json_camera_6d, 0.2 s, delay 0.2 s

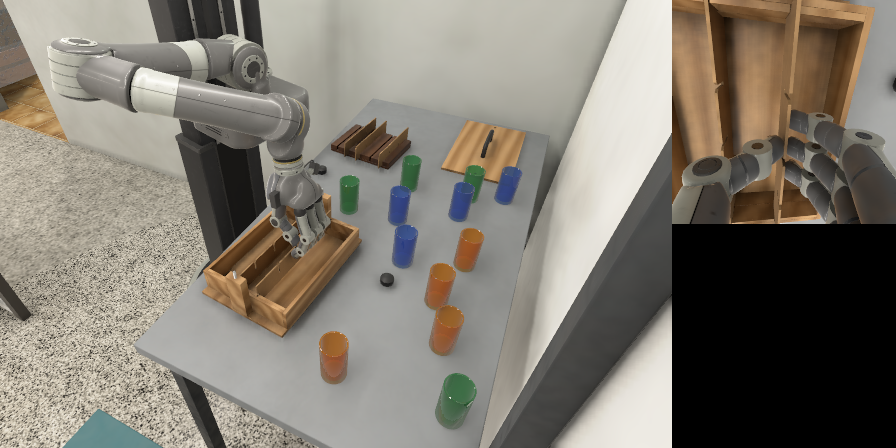R -80 38 951, 7 84 54, 86 23 -46, 0, tips 0 -11 174, 30 10 178, 0 9 178, -30 9 178. Base. Camera 741, 0 -75 -66
{"arm": {"position": [-0.080, 0.038, 0.951], "rotation": [0.511, -0.501, 0.699, 0.857, 0.226, -0.464], "gripper": 0.000, "thumb": [0.000, -0.011, 0.174], "index": [0.030, 0.010, 0.178], "middle": [0.000, 0.009, 0.178], "ring": [-0.030, 0.009, 0.178]}, "base": [0.000, 0.000, 0.000]}

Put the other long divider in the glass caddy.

{"arm": {"position": [-0.082, 0.042, 0.955], "rotation": [0.510, -0.500, 0.700, 0.857, 0.224, -0.464], "gripper": 0.000, "thumb": [0.000, 0.009, 0.163], "index": [0.030, -0.004, 0.172], "middle": [0.000, -0.003, 0.172], "ring": [-0.030, -0.003, 0.172]}, "base": [0.000, 0.000, 0.001]}
